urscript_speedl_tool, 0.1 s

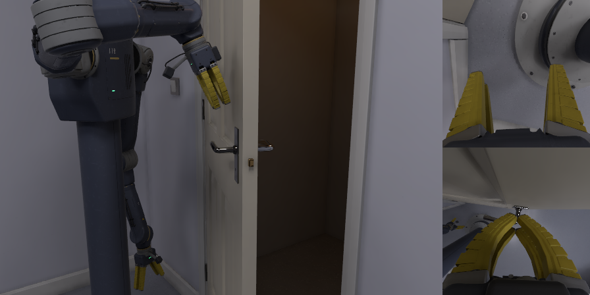R 0 102 1019, 40 92 3, 21 -6 -98, 0. L -335 972 1600, 12 99 -3, -54 4 -84, 110. Camera 1241, 0 21 98, 100 1 0

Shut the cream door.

speedl(in_tool([0.078, 0.027, 0.044, 0.07, 0.27, -0.09]), a=5) # right
rq_move(255) # right
speedl(in_tool([0.000, 0.000, 0.000, 0.00, 0.00, 0.00]), a=5) # left
rq_move(0) # left
